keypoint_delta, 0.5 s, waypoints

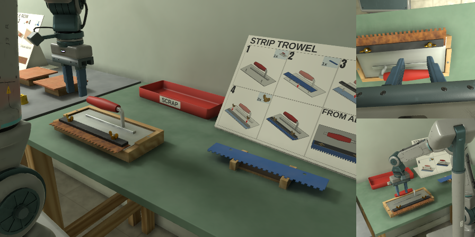R -268 254 768, 0 100 0, -81 0 59, 42. Base. Camera 396, 1 40 92, 100 -1 0

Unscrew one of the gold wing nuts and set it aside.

R489502510499501503499500502
